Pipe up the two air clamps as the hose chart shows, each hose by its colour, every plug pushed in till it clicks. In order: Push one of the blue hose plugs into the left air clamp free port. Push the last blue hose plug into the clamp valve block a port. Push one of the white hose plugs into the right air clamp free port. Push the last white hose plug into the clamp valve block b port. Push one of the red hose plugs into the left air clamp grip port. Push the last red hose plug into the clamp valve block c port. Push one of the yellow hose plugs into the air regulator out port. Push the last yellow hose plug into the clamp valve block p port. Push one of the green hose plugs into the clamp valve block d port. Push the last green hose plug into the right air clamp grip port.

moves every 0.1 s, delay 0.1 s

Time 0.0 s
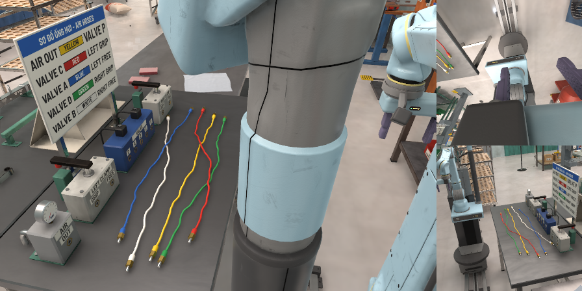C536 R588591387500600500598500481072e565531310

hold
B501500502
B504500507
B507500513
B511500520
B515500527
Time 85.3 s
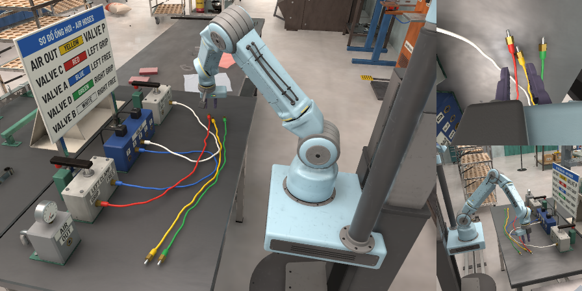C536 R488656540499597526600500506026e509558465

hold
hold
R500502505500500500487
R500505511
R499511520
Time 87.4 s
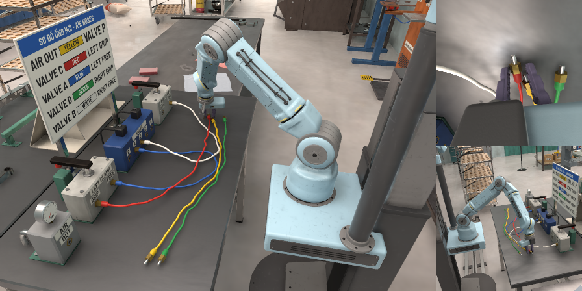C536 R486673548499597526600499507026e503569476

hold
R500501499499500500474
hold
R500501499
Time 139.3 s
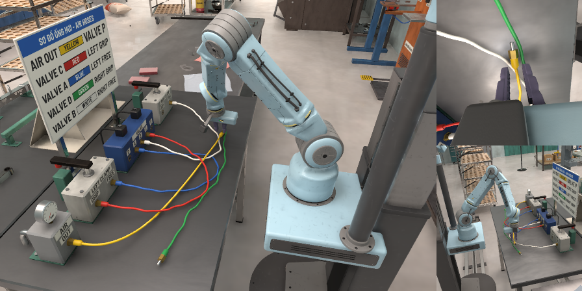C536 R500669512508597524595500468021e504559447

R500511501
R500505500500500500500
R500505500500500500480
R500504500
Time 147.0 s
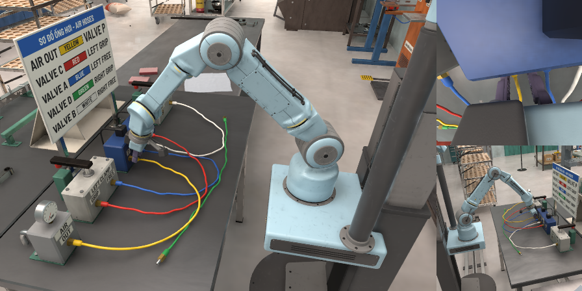C536 R431663458470595506519500598027e503559438

R506487495
R513479485500497500500
R519476476500493500500
R521480471500488500500
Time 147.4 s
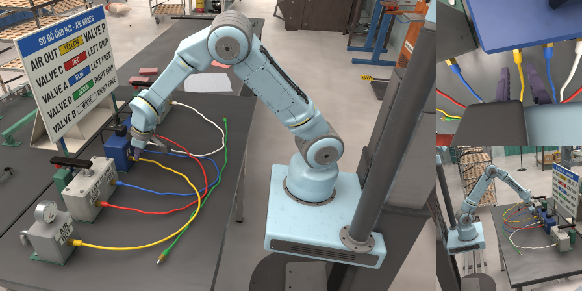C536 R436655452470595504514500599027e511552435

R519486470500483499500e521485496
R517492469500481499500e517489498
R517494468500481499500
R517497467500481499500
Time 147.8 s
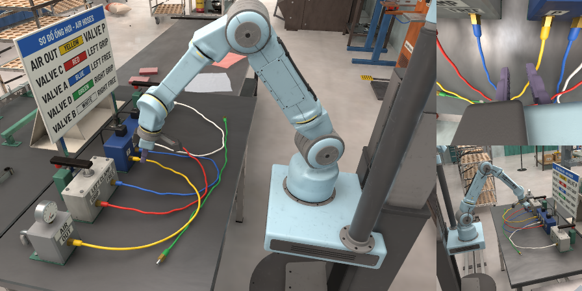C536 R444651439470595497487500599027e519547434

R516499468500481499500
R515499468500481499500
R514500469500482499500
R514502468500482499500
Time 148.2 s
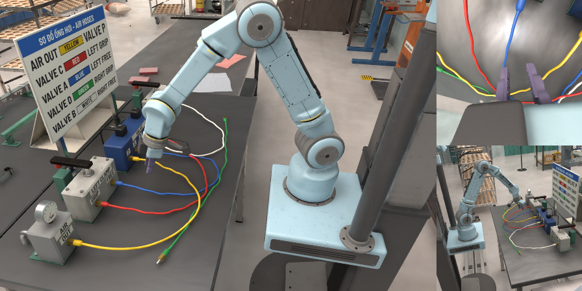C536 R451650425474596489460500592027e523544434

R514502469500482499500
R514502469500482500500
R514503468500482500500
R514503468500481499500
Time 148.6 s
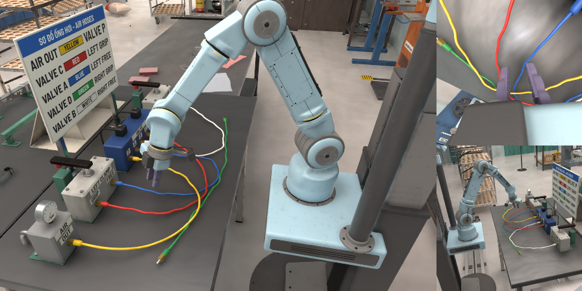C536 R458651411478596483436499577027e524544433

R513504468500481499500
R513504468500482499500
R513504467500481499500
R513505468500481500500
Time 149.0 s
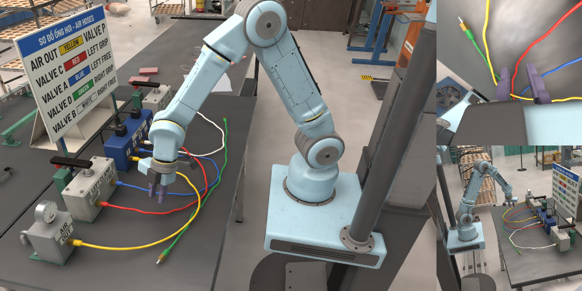C536 R464653397485596478417500556027e523545430

R514506467500481500500
R515505466500483500500
R514505466500486500500
R512504473500491500500
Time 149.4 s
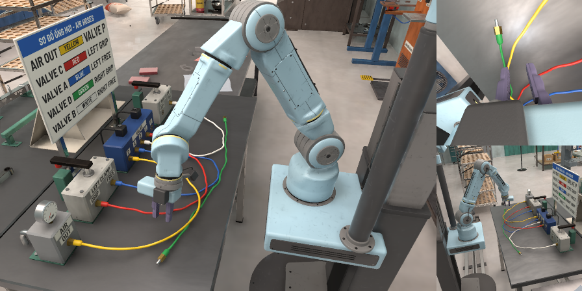C536 R470656383491596475406500533027e521546426

R509502483500496500500
R505501492
hold
hold
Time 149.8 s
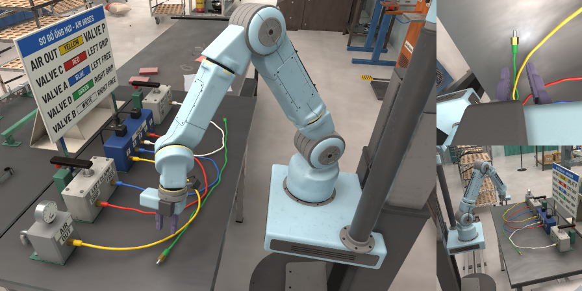C536 R473656378492597475405500530027e521547424

hold
hold
R499505497500502500500
R498511493500505500500
R496522490500509499500
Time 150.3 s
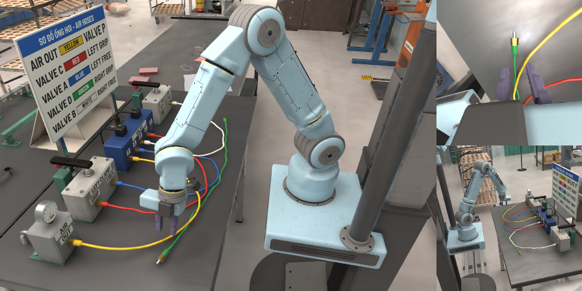C536 R472659377491597475406500533027e520548422

R495531490500512500500
R497531493500510500500
R499525496500506500500
R499516499
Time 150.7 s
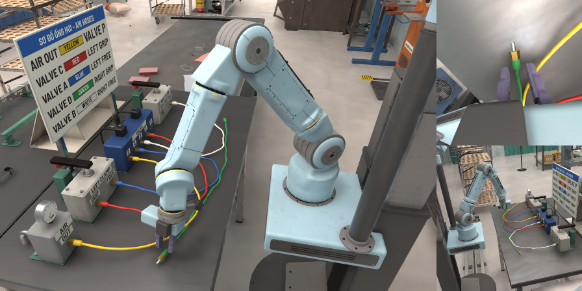C536 R471671374489597477411501546027e513555415

R500511499500501500500
hold
R500502500
hold
R500502500500500500474
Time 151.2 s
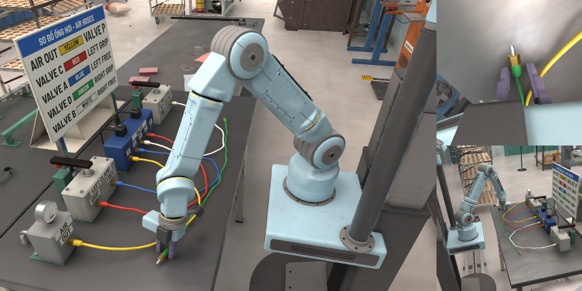C536 R471673373488597477412500547026e512556414

hold
hold
hold
hold
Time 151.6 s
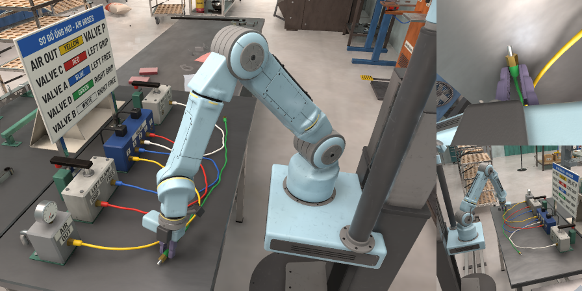C536 R471673374488597477412500547013e512556414

hold
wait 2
R501495501
R500487505
R499477518500502500500
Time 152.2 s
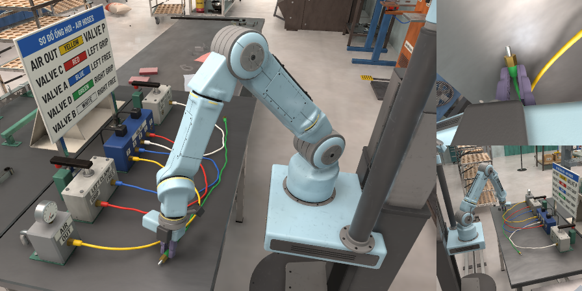C536 R471672374488597477412500547013e514554415

R499473532500505500500
R497474543500510500500e520480523
R496480548500513500500
R495484551500515500500
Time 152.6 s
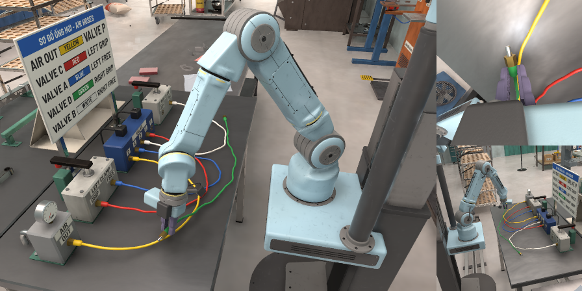C536 R470661389485596478417500556013e521546425

R496487552500516500500
R496490548500516500500
R496493542500513500500
R498497524501507499500
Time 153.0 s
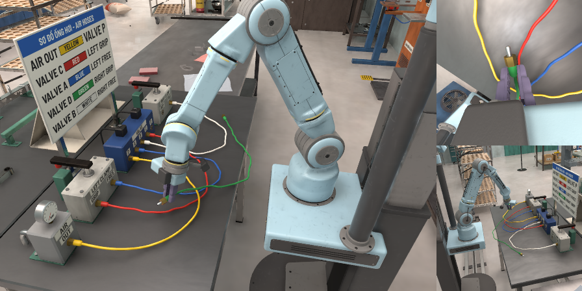C536 R468656410480596482433500574013e526542435

R499499508
R500500499500500500500
hold
R500500500
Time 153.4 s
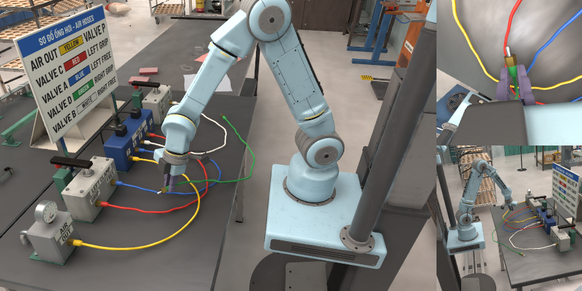C536 R467655414480597483436501576013e527542435

hold
R500500502500501500500
R498498516500505500500
R496497534500511500500
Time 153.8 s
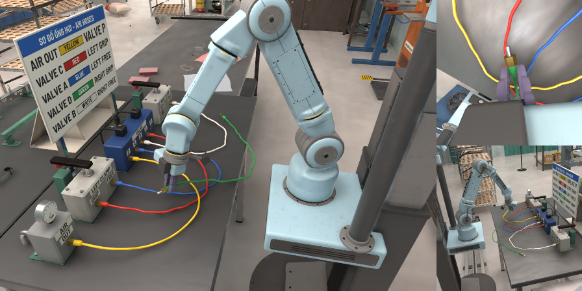C536 R467655415480597483437501577013e527542436

R496496548500514500500
R496496554500516500500
R495497555500517500500
R494499556501517500500
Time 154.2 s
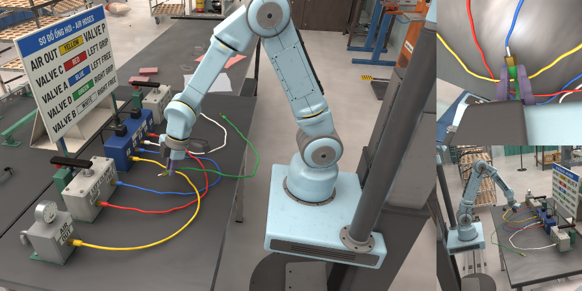C536 R465654436477596487455501589013e528541444

R494501557501517500500
R493502558500517501500
R493503557500517501500
R493504554500517500500
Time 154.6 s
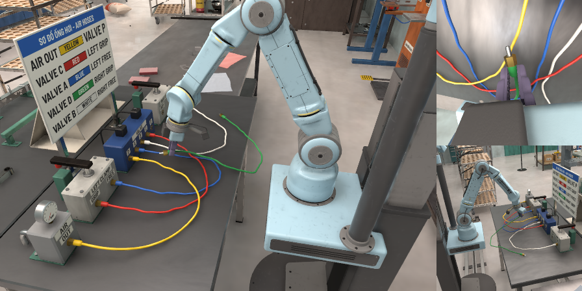C536 R461654461474596494480501598013e526543452

R492505553500517500500
R491507554501517500500e484513514
R489509555501516500500e481516515
R488511552500515500500e480518518
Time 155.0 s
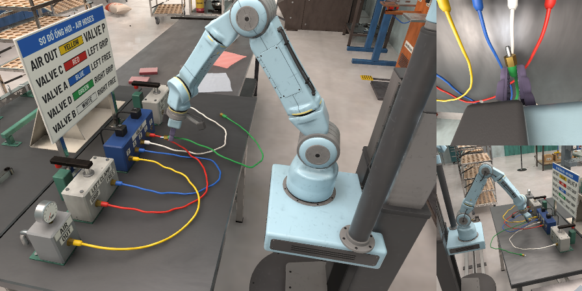C536 R457657485473596501505500600013e519549459

R485514549500511500500
R482516542501506500500
R482513527
R486508513500501501500
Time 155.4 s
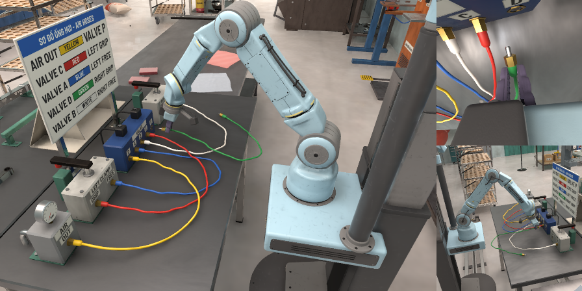C536 R450663504474596505519500598013e510558468

R492503504
R497501501
hold
hold
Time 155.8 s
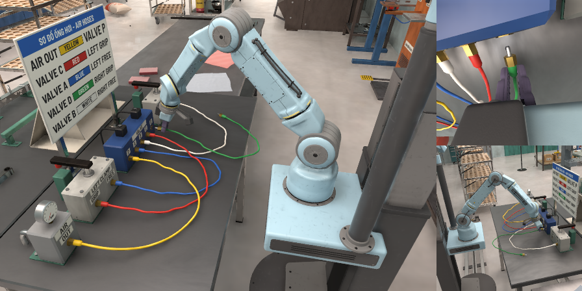C536 R447664506473596505519500598013e509559469

hold
R495499500
R491498501500500499500
R489499501
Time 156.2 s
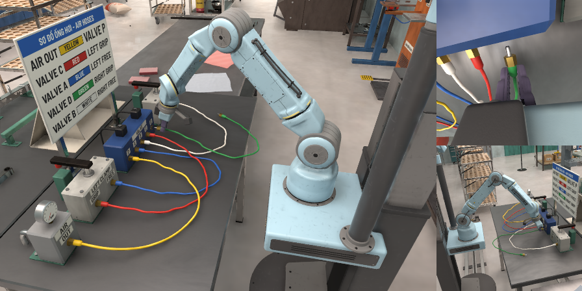C536 R445664506474596505519500598013e508560468

R489499502
R490500503
R489500503
R487500503
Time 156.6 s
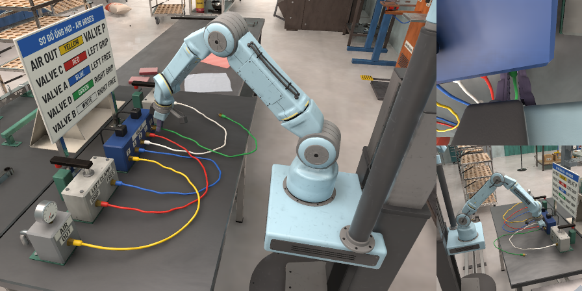C536 R442664507475597505519500598013e505563468

R485500503
R489500502
R491500502501499502500
hold
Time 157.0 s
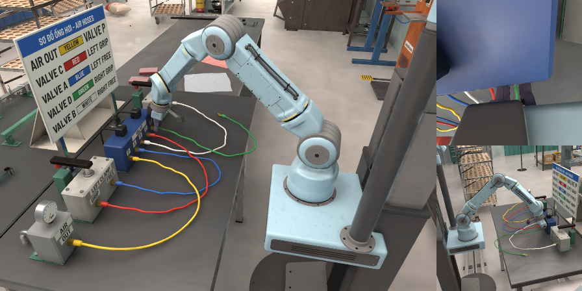C536 R440664507476597504519500598013e504564468

hold
R496500500
R500500500
R501499499
hold
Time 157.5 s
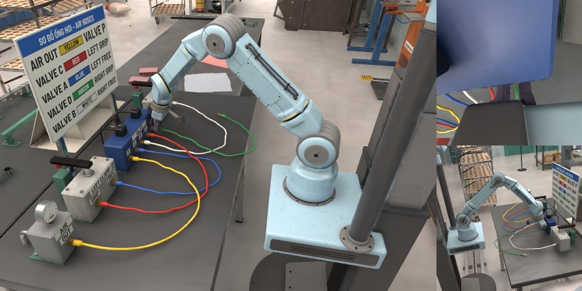C536 R440664508474597505519500598013e505563468

hold
R500499499
R499499500500500500515
R499499500500500500514
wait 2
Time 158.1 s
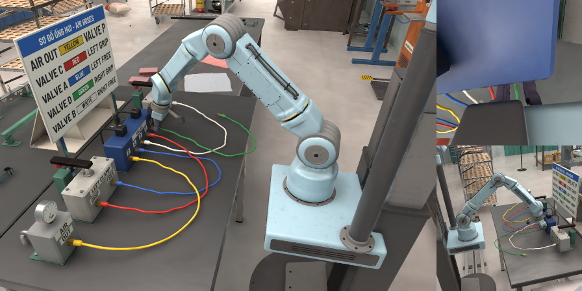C536 R440664507475597505519500598027e504563468

hold
hold
R501494499
R505487499
R516479501500501500500
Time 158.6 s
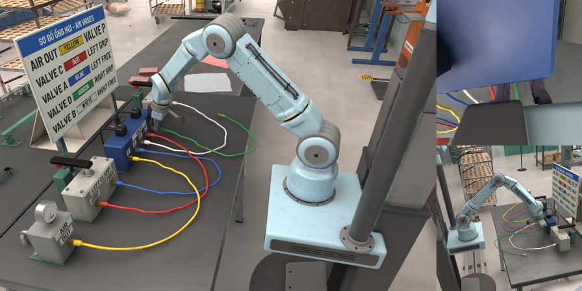C536 R440662507474597505519500598027e506561467

R527475505500504500500
R536477512500509500500
R543483518500514500500
R545491521500516500500
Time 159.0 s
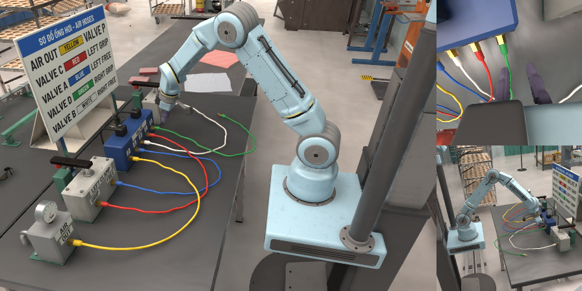C536 R453653511475596508528500596027e516552466

R546495523500517500500
R544499525499517499500
R544502527499517499500
R543506528500517500500
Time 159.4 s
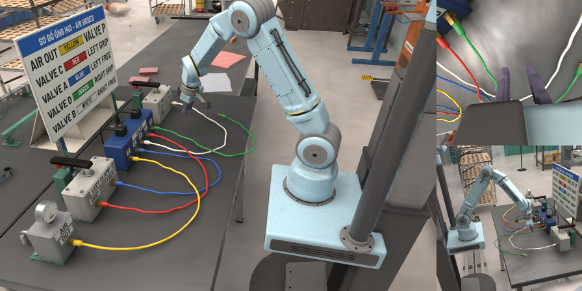C536 R472651522478597513552500586027e524548468

R542507527500516500500
R543507527500516499500
R544507528500516499500
R540507525500514500500
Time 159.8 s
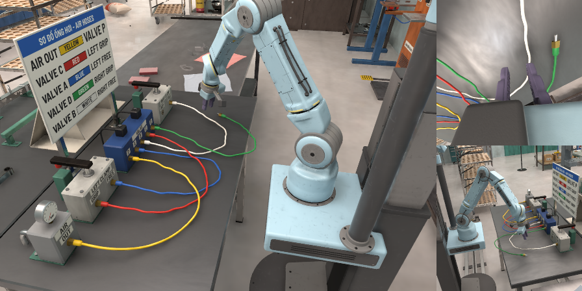C536 R491654534482597518571500570027e528548474

R536507522500512500500e506502512
R527504515500507500500
R516502508500502500500
R508501504
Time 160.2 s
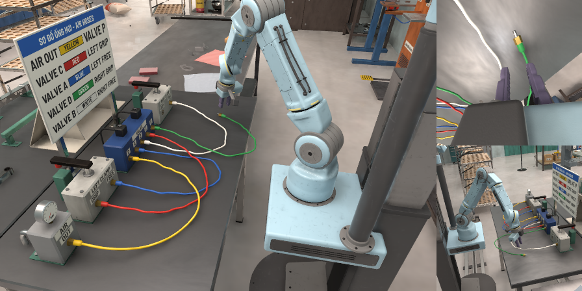C536 R504656542484597520580501559027e531548478

hold
hold
hold
hold
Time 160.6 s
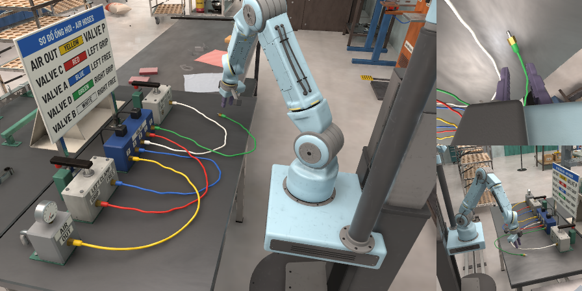C536 R506656543484597520581500559027e531548479

R499502501500499500500
R498506503500496500500
R498513506500492500500
R497520508500489500500
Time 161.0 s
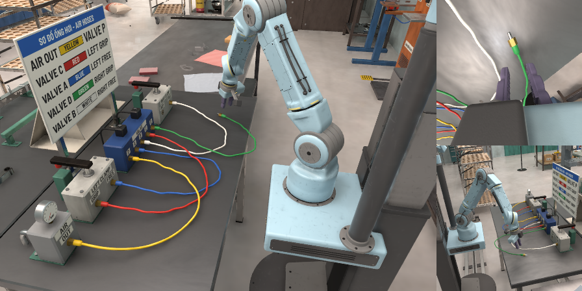C536 R505659544483597519577500564027e532550482

R497524507500487500500
R497524504500487500500
R498522503500491500500
R499517502501495500500
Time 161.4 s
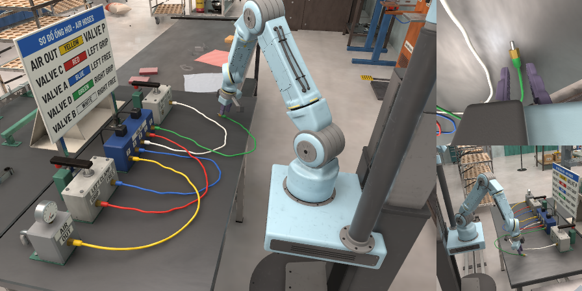C536 R504670546480597516564500576027e533555492

R500513500
R500509500
R500505500
hold
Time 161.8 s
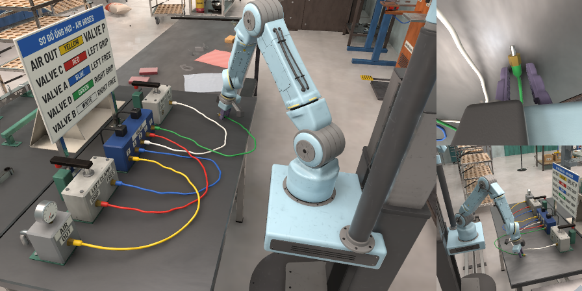C536 R504673547480597517563500578027e533557496

R500501500500500500473
hold
hold
hold
hold
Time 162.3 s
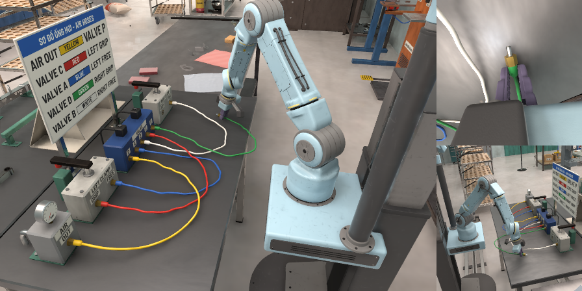C536 R504673547480597517563500578013e533557496

hold
hold
hold
R499494499
R498485499
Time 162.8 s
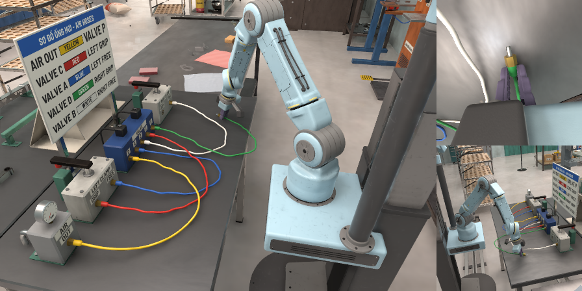C536 R503673547480597517563500578013e533557495

R495469498499497500500
R490457497499493500500
R480454493500490500500
R471459490500488500500
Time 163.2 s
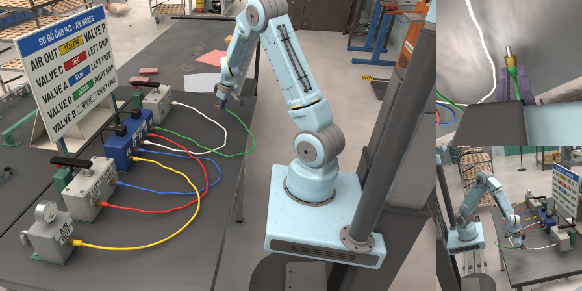C536 R499656545478597514556500583013e534550485

R463468489500487499500
R464481490500489499500
R476491494500494500500
R492497498
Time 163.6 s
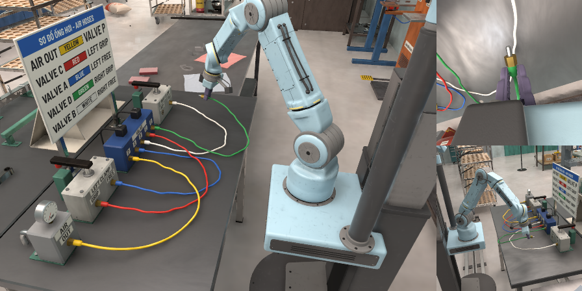C536 R485647540478597511542499591013e532548479

hold
hold
R486501497500496500500
R471503494500492500500
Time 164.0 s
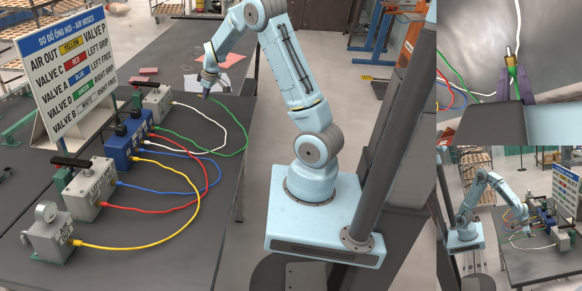C536 R483646540477597511541500591013e531549480

R461510492500490500500
R460515493500490500500
R461522495500490500500
R464526496500490500500
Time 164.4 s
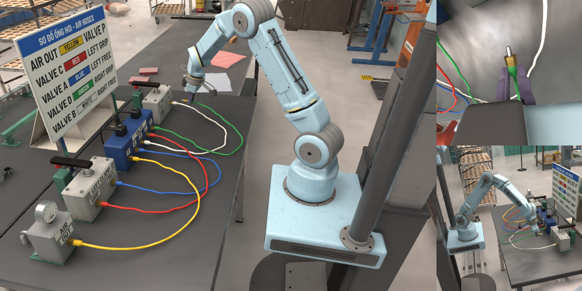C536 R466653537476597507526500597013e521556483

R469527498500493500500
R474524500500497500500e478522507
R481517501500499501500e484516503
R488509501
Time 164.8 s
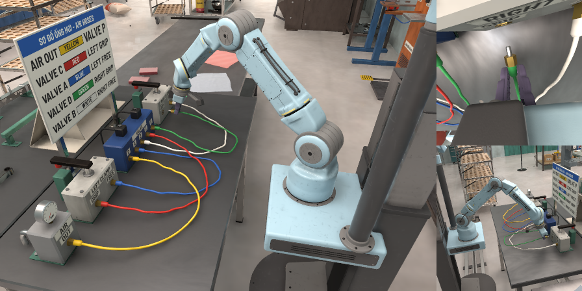C536 R454663536476597505519500598013e512566486

hold
hold
R500500500
hold
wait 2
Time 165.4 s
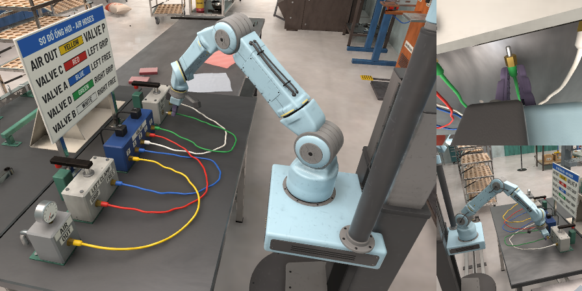C536 R453664536475597505519500598013e511567486

R496499502
R492499504500499499500
R490499504
R489499503500500500500
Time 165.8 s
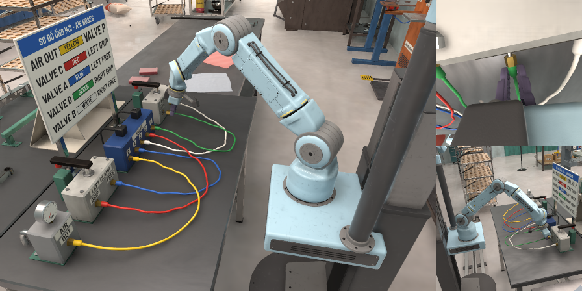C536 R450664538476597505518500598013e509569486

R489500502
R488500503
R488500503
R487499504
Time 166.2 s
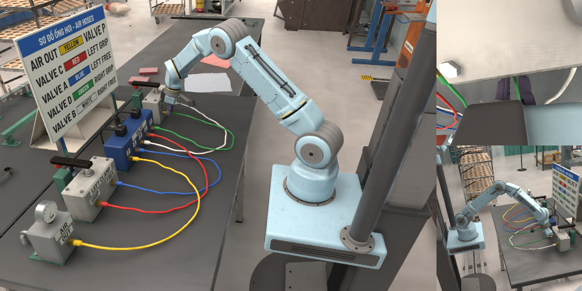C536 R447664538477597504519501598013e507571487

R490499503
hold
hold
R497499502
R500499501
